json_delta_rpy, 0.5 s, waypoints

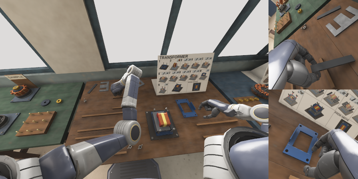R 310 -444 887, 1 18 -98, 100 -2 1, 24, tips 15 20 124, 15 74 125, 6 43 74, -10 41 66, -21 39 59. L 527 69 862, 1 4 -100, -4 -100 -4, 6, tips 15 -32 124, 16 -61 125, 6 -46 63, -10 -42 56, -22 -42 51. Base. Camera 110 -11 1384, 65 -7 -76, -10 -99 0

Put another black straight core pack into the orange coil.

{"right": {"position": {"x": 0.0, "y": -0.1, "z": 0.0}, "thumb": {"thumb_x": -0.6, "thumb_y": -0.1, "thumb_z": 0.0}, "index": {"index_x": -0.1, "index_y": -0.4, "index_z": 0.0}, "middle": {"middle_x": 0.0, "middle_y": 0.0, "middle_z": 0.1}, "ring": {"ring_x": -0.1, "ring_y": 0.3, "ring_z": 0.0}, "little": {"little_x": 0.3, "little_y": -0.1, "little_z": -0.4}}, "left": {"position": {"x": 5.5, "y": -1.2, "z": 8.2}, "rotation": {"roll": 0.0, "pitch": -0.1, "yaw": 0.0}, "grip": 0.00, "thumb": {"thumb_x": 1.3, "thumb_y": -12.3, "thumb_z": -3.6}, "index": {"index_x": 1.6, "index_y": 11.0, "index_z": -3.1}, "middle": {"middle_x": 0.0, "middle_y": 0.8, "middle_z": 0.7}, "ring": {"ring_x": -0.5, "ring_y": 0.4, "ring_z": 0.6}, "little": {"little_x": 0.4, "little_y": 0.0, "little_z": -0.1}}}
